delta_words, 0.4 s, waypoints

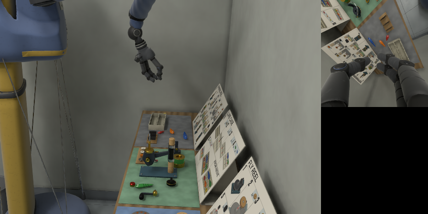R -9 468 1921, 44 90 4, -69 31 65, 16, tips 0 -23 176, 15 16 177, -15 16 177. Camera 811, 1 32 95, 100 -3 0

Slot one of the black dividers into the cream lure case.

R left 1 down 58 near 7 tipaway 11 cw 22 tipleft 6 close 7t500502501i500502501m500502501
